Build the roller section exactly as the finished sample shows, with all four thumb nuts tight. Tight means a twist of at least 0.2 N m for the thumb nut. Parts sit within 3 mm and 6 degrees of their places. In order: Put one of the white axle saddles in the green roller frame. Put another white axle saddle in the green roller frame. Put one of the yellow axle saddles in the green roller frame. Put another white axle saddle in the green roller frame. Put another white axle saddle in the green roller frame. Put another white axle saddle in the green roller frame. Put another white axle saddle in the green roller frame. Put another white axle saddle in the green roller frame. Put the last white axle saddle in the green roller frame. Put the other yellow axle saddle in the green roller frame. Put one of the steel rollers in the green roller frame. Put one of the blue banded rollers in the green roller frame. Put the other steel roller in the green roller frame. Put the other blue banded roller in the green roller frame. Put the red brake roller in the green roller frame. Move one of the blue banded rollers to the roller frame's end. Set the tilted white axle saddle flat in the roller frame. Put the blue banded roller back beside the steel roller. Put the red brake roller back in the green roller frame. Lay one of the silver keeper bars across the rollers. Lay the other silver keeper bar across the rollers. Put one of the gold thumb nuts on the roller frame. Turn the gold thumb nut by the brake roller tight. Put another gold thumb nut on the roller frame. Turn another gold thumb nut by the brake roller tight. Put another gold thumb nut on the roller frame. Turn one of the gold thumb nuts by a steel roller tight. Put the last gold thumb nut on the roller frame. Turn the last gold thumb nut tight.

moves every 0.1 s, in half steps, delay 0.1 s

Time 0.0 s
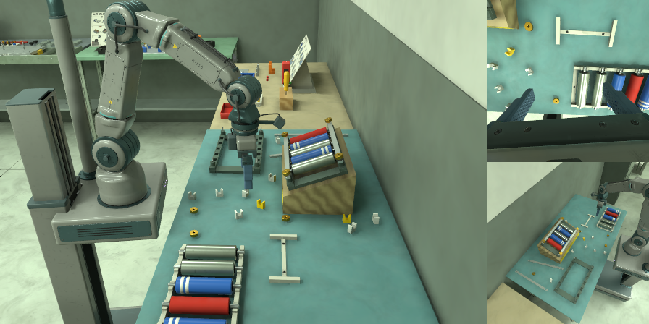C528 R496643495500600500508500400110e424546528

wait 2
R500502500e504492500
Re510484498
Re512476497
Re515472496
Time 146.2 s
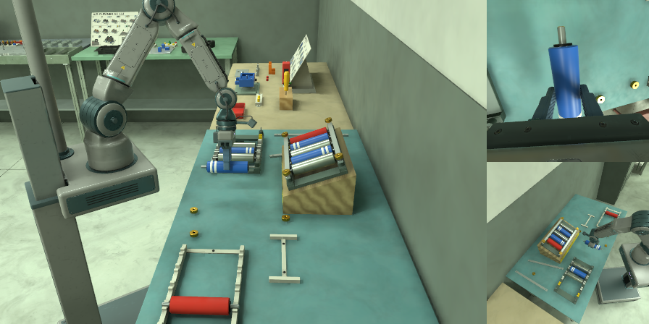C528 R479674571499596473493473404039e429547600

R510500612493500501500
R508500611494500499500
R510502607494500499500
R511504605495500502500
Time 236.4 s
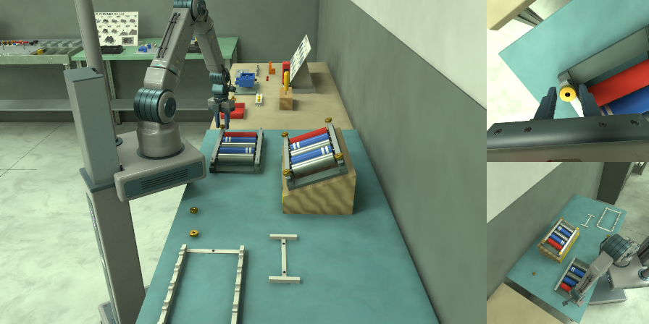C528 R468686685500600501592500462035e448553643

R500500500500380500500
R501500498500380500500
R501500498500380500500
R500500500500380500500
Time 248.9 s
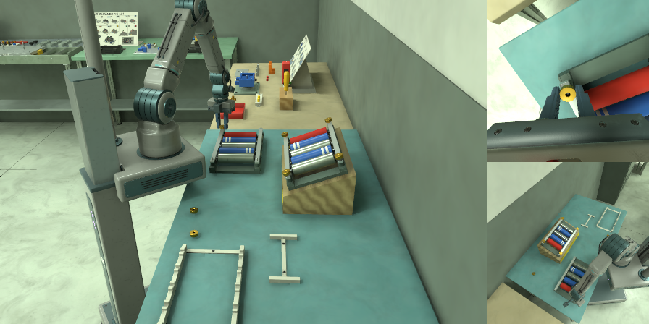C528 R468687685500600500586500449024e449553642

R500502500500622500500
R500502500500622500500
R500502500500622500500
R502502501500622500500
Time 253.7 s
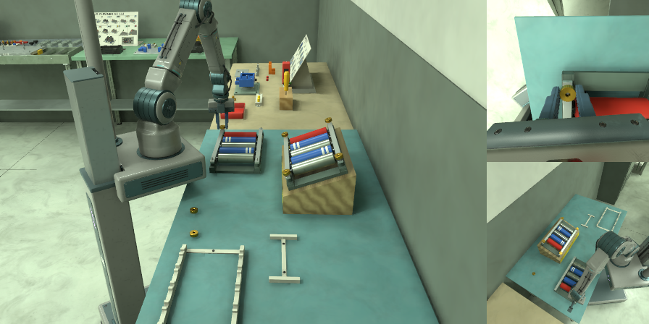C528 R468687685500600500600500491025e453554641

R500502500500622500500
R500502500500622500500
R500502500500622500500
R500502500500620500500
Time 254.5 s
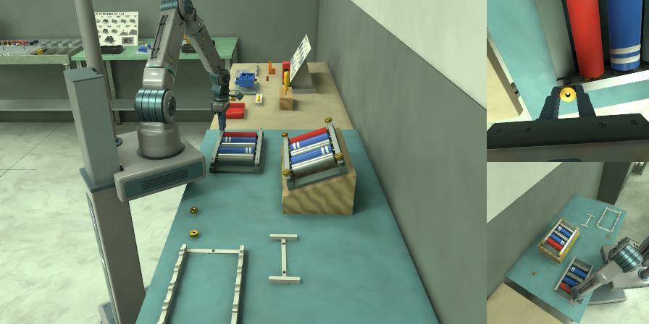C528 R468687685500600500468500405025e436555648

R500500500498620499500
R500500500500612500515
R500500500500572500511
hold
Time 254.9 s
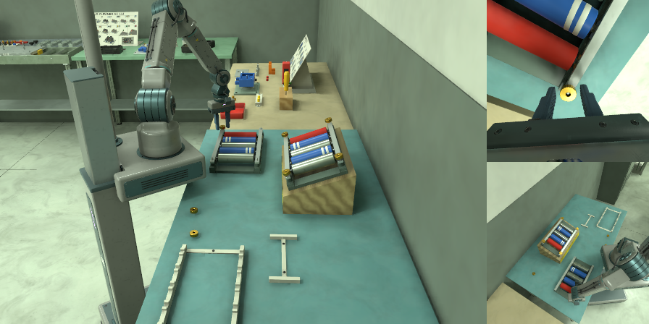C528 R467687686500600500409500459040e427558652

hold
R501500498500492500500
R500500500500450500500
R500500500500404500500e528490489
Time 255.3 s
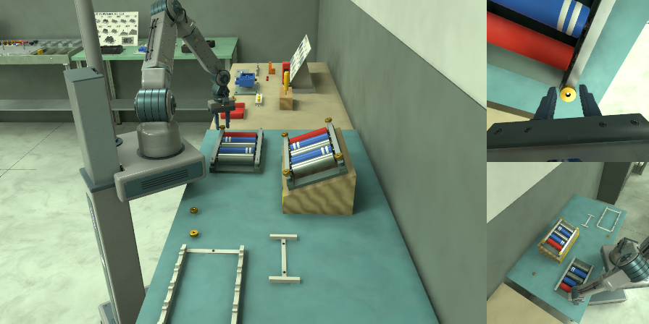C528 R468687685500600500409500458036e426558653

R502500501500382500500
R501500498500380500500
R501500498500380500500
R500500500500378500500
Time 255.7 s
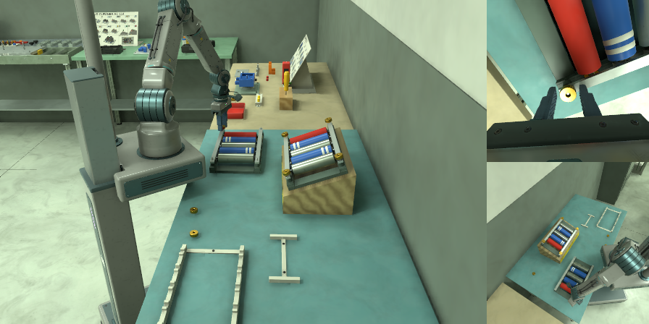C528 R468687685500600500472500404036e433556650

R500500500500378500500
R500500500500380500500
R499500497499380502500
R499500497499380502500
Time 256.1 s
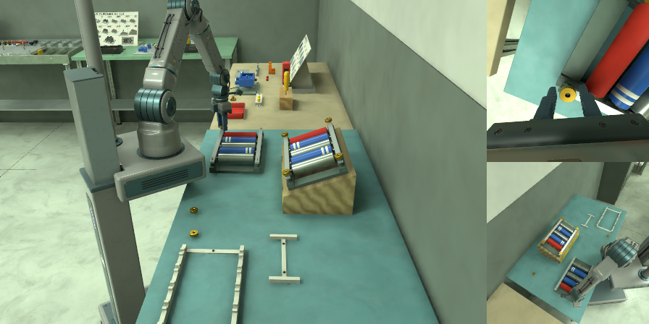C528 R468687685501600500558500418036e442554646

R500500500500380500500
R500500500500380500500
R500500500500380500500
R501500498500380500500
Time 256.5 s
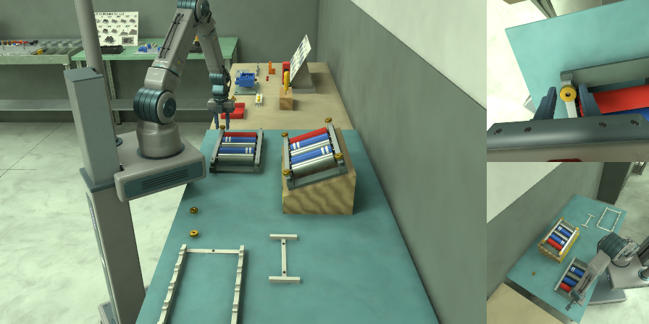C528 R468687685500600500600500494036e451554642

R501500498500380500500
R501500498500380500500
R500500500500378500500
R500500500500378500500
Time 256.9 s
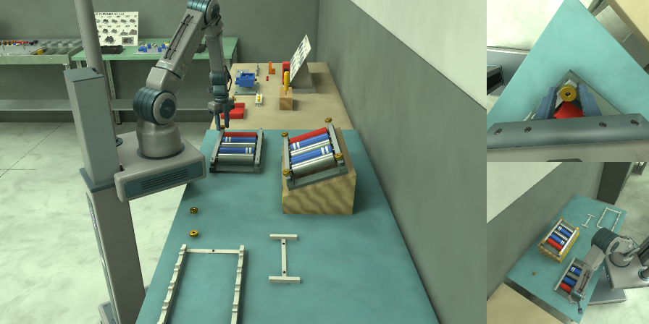C528 R468687685500600500567500575036e460555638

R501500503500380500500
R502500501500388500464
R502500501500430500500
R500500500500474500500
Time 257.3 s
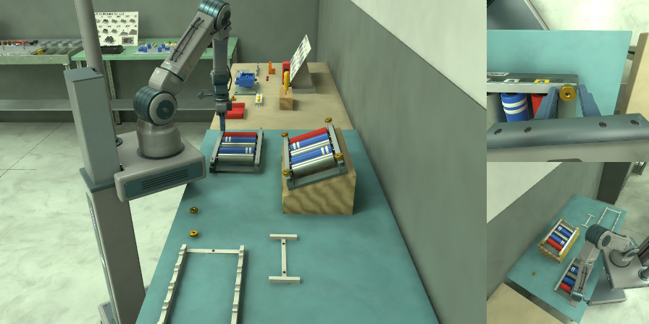C528 R468687686500600500489500599025e470557633

hold
hold
hold
R500500500500552500500
R498500499500602500500
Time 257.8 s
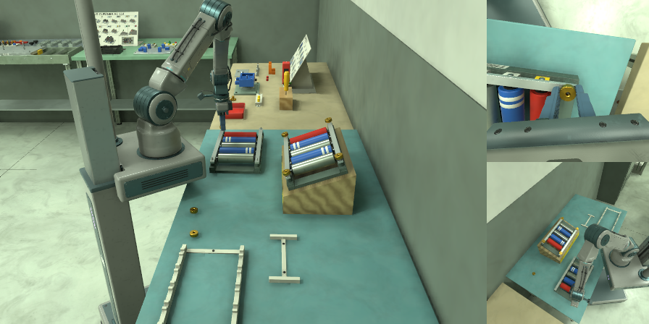C528 R468687686500600500485500599024e471558633

R498500499500620500500
R497498501500620500500e451486523
R499498502500620500500
R499498502500620500500
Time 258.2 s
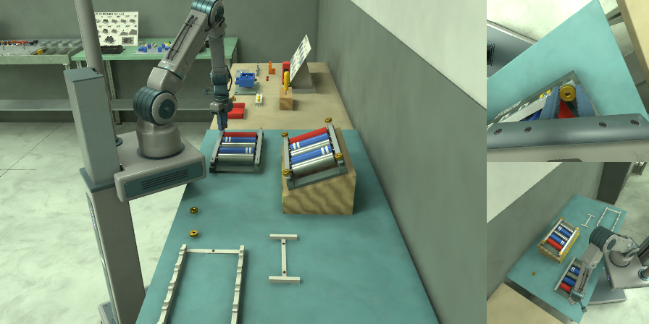C528 R468687685500600500561500579024e462555637

R498498504500622500500
R500498504500622500500
R500498504500622500500
R502500505500620500500
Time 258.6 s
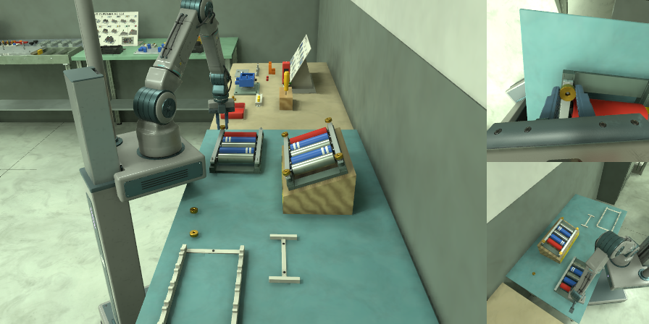C528 R468687685500600500600500502024e453554641

R502500505501620498500
R503500504501622498500
R503500504501622498500
R503500504501622498500
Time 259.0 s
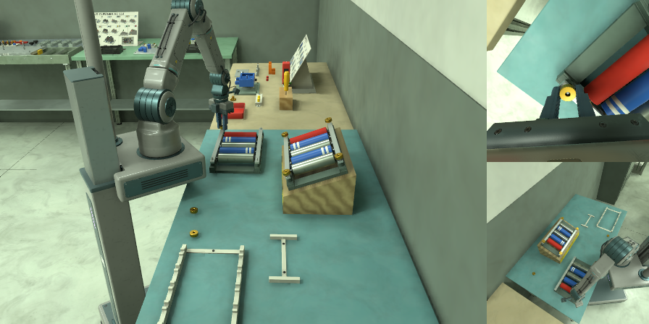C528 R467687685500600499564500423024e445554645

R504500502501622498500
R504500502501622498500
R502500501501622498500
R499500502500620500500
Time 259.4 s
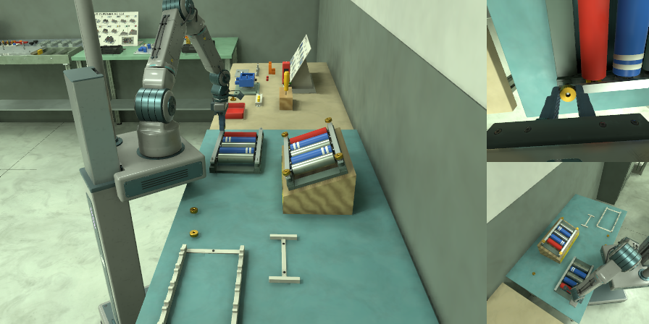C528 R468687685500600500480500402025e436555649

R499500502500604500500e455516520
R500500500500584500500
R500500500500566500500
R502500501500550500500
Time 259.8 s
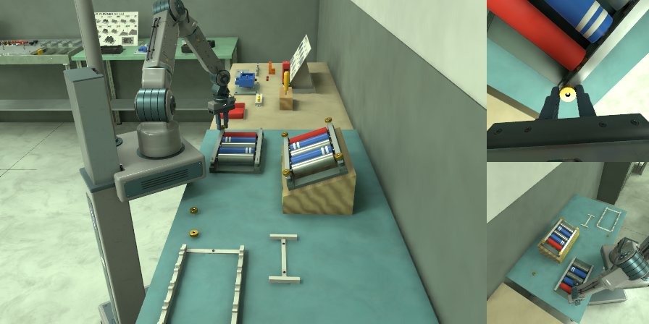C528 R467687686500600500418500443026e427558652

R501500498500528500500
hold
hold
R503502499498524499500
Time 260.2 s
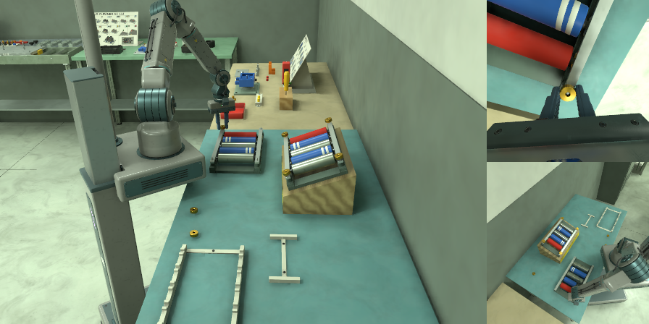C528 R467687686500600500407500464024e425559653

R502500501498546499500
R502500501500534500500
hold
hold
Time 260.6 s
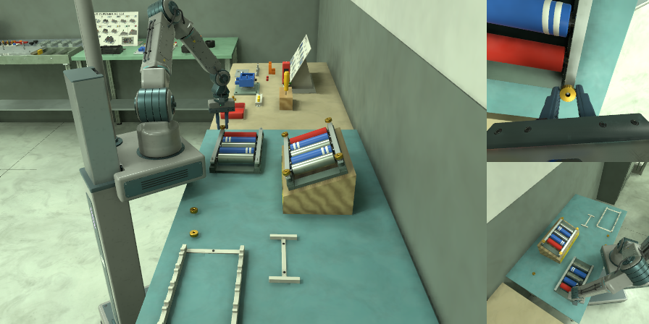C528 R467687686500600499402500483024e422560655

R502500501500528500500
R502500501500548500500
R502500501501536498500
R502500501501514498500
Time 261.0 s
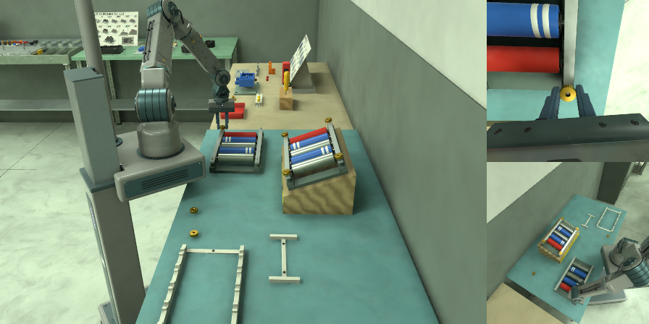C528 R467687686499600500400499500025e421561655

R501500498500504500500
hold
R501500498500502500514
R501500498500500500513
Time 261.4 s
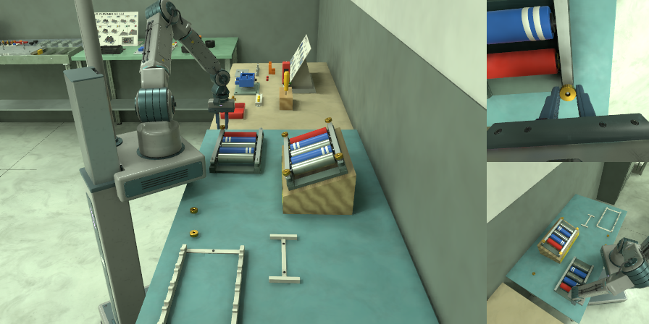C528 R467687686500600500400500506025e420561655

R500500500
hold
R500496500
R502470496
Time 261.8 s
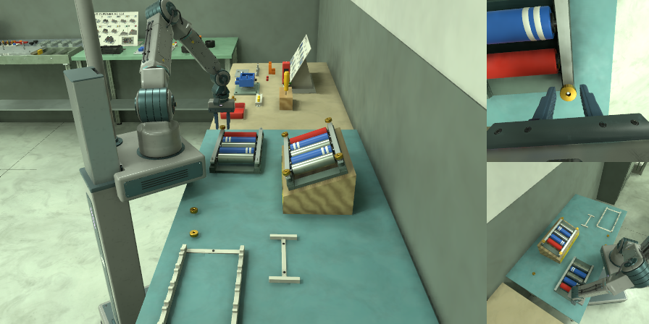C528 R468687686500600500400500506038e420561655

R512448495500494500500
R551460491500472500500
R595486488500448500507
R615500487500434500500
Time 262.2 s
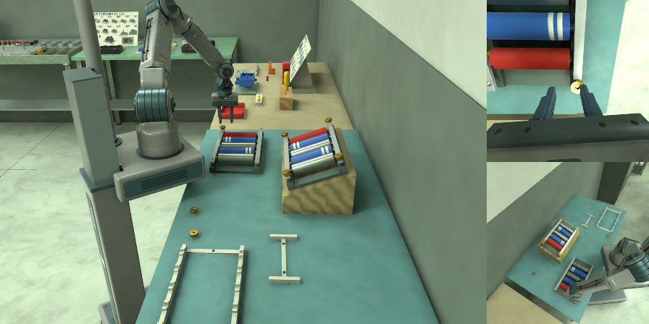C528 R475680684500600500400500493038e422557652

R609500486500428500500
R599498488500426500500
R595498493500426500500
R591500496500426500500
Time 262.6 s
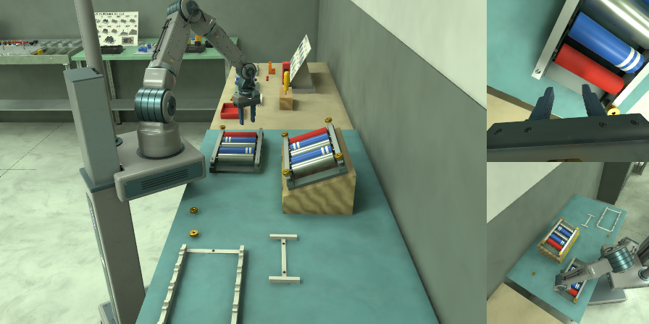C528 R498680682500600500418500443045e441559651

R586500497500426500500
R582498496500426500500
R580500492500424500500
R580500490501424498500
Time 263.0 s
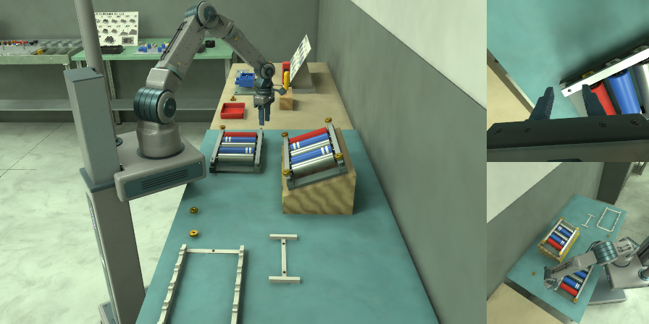C528 R516680681500600499460499408045e457563648

R582500491503426499500
R583502494502426501500e562532481
R585504495500426500500e562538483
R585502495500426500500e562542479
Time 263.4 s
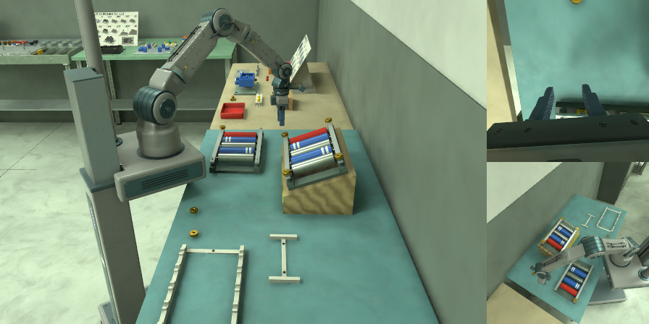C528 R534680679500600500515500401045e471568643

R588500494500426500500e564546473
R592506489501426498500
R596514487501426498500
R593528487500432500500
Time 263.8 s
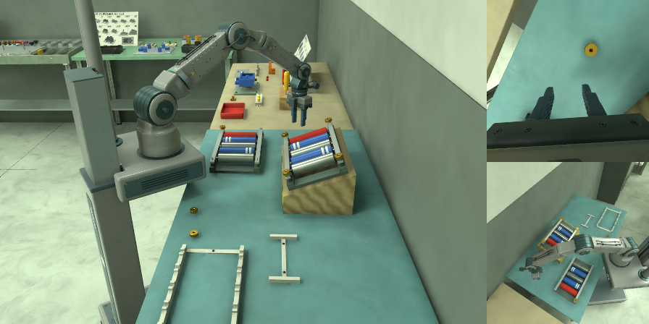C528 R553681677500600500565500424045e485578638

R585540490500440500500
R556544494501456498500
R528540498501472498500
R508522502
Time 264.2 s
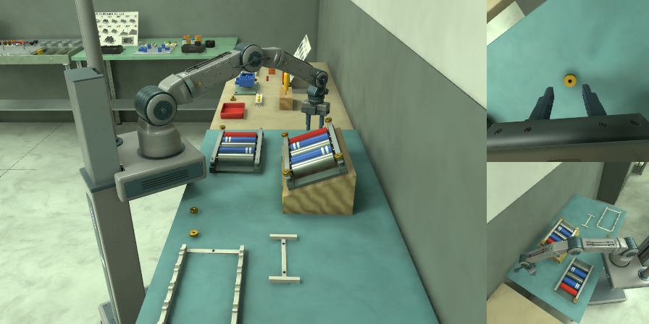C528 R568689675500600500589500454045e497596633

R502508501
R500500500500500500500
hold
hold
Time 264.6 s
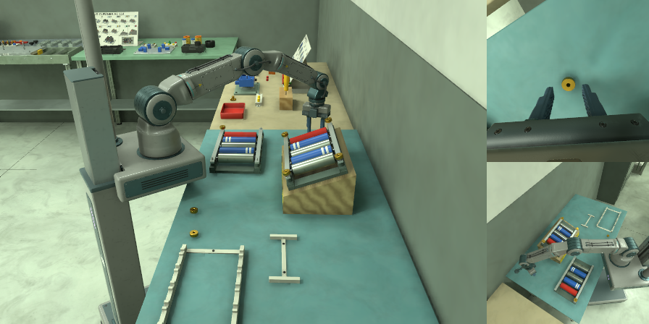C528 R569691675500600500590500457045e498600633

R500504500500480500500
R502506501500460500500
R502506501500454500500
R500506500500454500500
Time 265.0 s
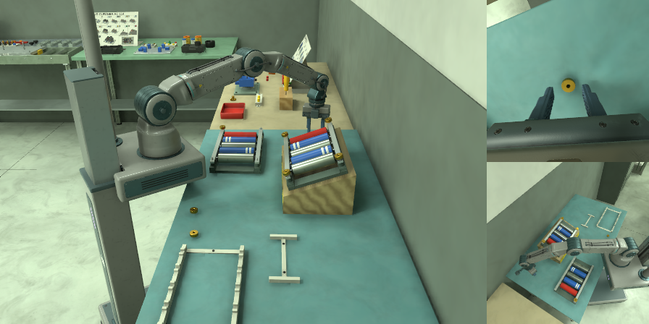C528 R569692675500600500597500475045e499601633

R500506500500454500500
R502510501500456500500
R502520501502472501500
R499532497
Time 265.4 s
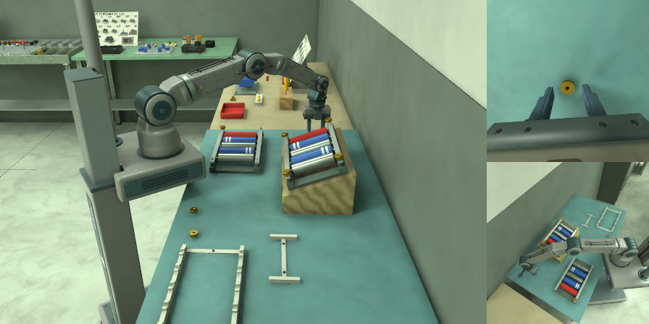C528 R569694676500600500600500507045e500602632

R499530497
R499518497501500498460
R498506499501500498460
R500500500500500500460
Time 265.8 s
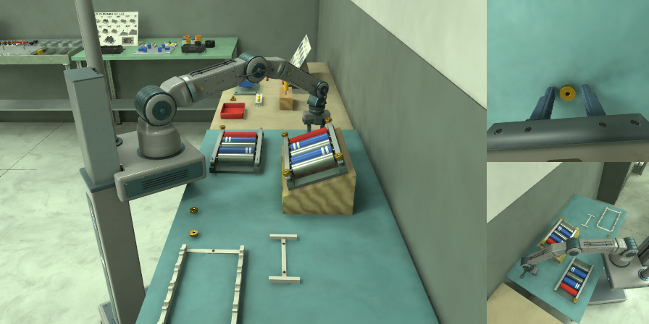C528 R569699675500600501600500509028e501605631

R502500501500500500490
R500500500500500500490
R498498499500500500490
hold
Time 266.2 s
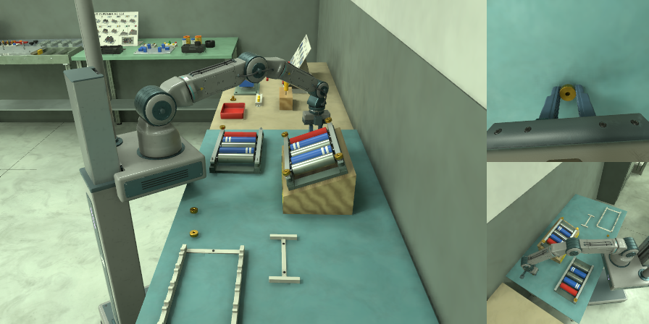C528 R569699675500600501600500509025e501605631

hold
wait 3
R496472500500488500500
R484442501500474500500
R460428505500454500500
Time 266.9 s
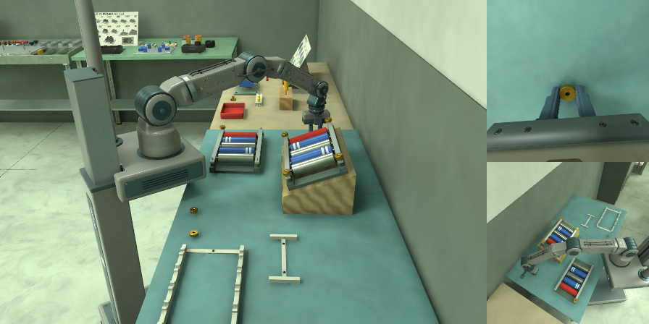C528 R568697675500600501599500512025e500603631

R436436509500436500500
R424452510498428499500
R420470508498428499500
R416482508499428502500
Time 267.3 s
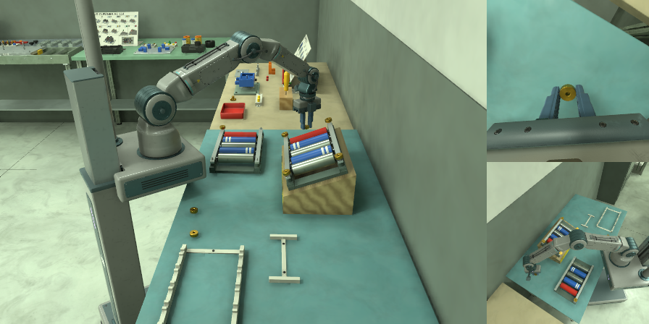C528 R557684677501600501585499552025e495584629

R416484508499428502500
R419486507499426502500
R420490510500426500500
R418492509500428500500e475462492
